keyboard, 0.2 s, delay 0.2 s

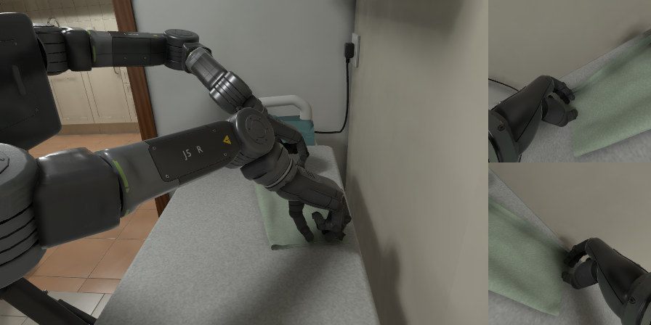R 98 359 473, 7 100 0, 99 -7 10, 15, tips 15 32 124, 24 62 125, 6 62 125, -10 40 67, -22 39 60. L 76 359 719, 6 100 0, -99 6 -9, 20, tips 15 -31 124, 23 -66 126, 5 -65 126, -10 -40 66, -21 -39 60. Camera 1254, -3 42 91, 100 7 0

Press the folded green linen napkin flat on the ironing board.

R> z2 L> z6 index -1 -3 0 middle 0 -3 1
